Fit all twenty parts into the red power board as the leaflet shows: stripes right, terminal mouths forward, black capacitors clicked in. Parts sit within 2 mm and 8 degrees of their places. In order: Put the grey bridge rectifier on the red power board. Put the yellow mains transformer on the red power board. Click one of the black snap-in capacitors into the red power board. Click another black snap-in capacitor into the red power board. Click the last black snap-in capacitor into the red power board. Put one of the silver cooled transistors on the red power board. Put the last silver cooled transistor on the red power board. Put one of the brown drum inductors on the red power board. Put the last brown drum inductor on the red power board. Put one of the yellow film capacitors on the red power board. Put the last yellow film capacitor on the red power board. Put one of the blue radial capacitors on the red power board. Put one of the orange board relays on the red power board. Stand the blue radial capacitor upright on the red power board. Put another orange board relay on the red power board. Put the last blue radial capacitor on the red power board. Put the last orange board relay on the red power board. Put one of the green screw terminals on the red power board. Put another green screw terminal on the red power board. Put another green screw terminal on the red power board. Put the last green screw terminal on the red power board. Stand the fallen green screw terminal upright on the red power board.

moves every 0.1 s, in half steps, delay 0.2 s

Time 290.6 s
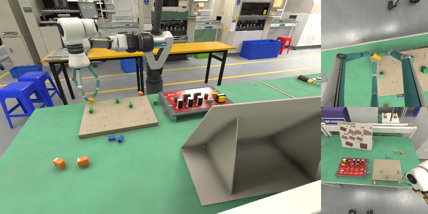C532 R413592421500600500591500459032t500478699i520511699m481511700e371543501

Rt500506498i491495497m509495497
Rt500510496i486492494m514492494
Rt500513496i483491494m517491494
R501498502m516492494
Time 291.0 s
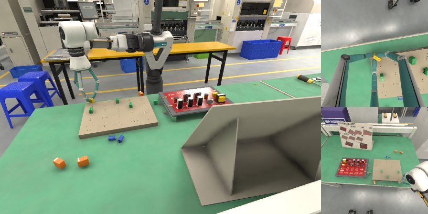C532 R413594421501600500591499459014t500486699i512507699m489506699e371543501

R501496502t500507498i484492494
R502492503
R507476502m516496494
R517458503500498500500i483494493m516499494e511480487
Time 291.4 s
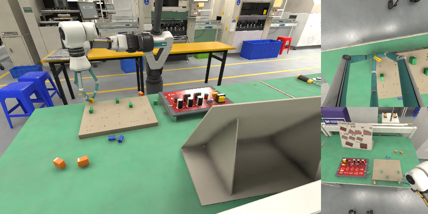C532 R413594421501600500591499459007t500492697i511504698m491502698e371543501

R549442506500494500500
R586438509500492500500i488497495m513497495
R621452513500488500500t500506499i488494496m512493496
R498498501500500500500t500506498m512493495
